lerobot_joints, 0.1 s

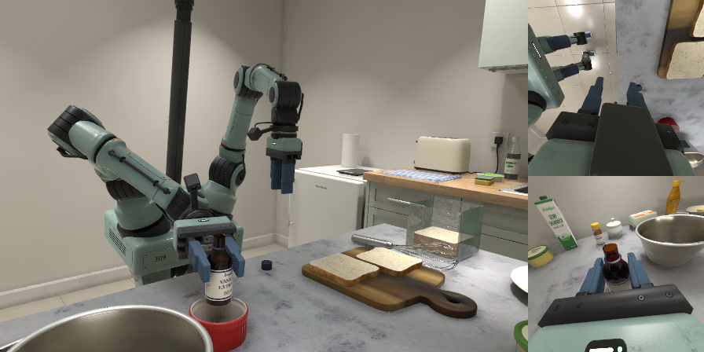R joints 36 39 48 101 19 -53 121, 601 -272 117, 95 -25 -17, -25 -97 0, 41. L joints -64 21 -46 90 -7 74 97, 347 65 163, 0 0 -100, 97 -23 0, 45. Torso joints 280. Camera 1055 -567 341, -77 62 -16, 63 78 3
{"right_j1.pos": 36.0, "right_j2.pos": 39.1, "right_j3.pos": 48.2, "right_j4.pos": 100.7, "right_j5.pos": 19.1, "right_j6.pos": -52.9, "right_j7.pos": 120.7, "right_grip.pos": 44, "left_j1.pos": -64.3, "left_j2.pos": 21.2, "left_j3.pos": -46.0, "left_j4.pos": 89.9, "left_j5.pos": -6.8, "left_j6.pos": 74.0, "left_j7.pos": 97.3, "left_grip.pos": 47, "t1.pos": 280.0}

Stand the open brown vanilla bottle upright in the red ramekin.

{"right_j1.pos": 36.0, "right_j2.pos": 39.1, "right_j3.pos": 48.2, "right_j4.pos": 100.7, "right_j5.pos": 19.1, "right_j6.pos": -52.9, "right_j7.pos": 120.7, "right_grip.pos": 34, "left_j1.pos": -64.3, "left_j2.pos": 21.2, "left_j3.pos": -46.0, "left_j4.pos": 90.0, "left_j5.pos": -6.8, "left_j6.pos": 74.0, "left_j7.pos": 97.3, "left_grip.pos": 47, "t1.pos": 280.0}
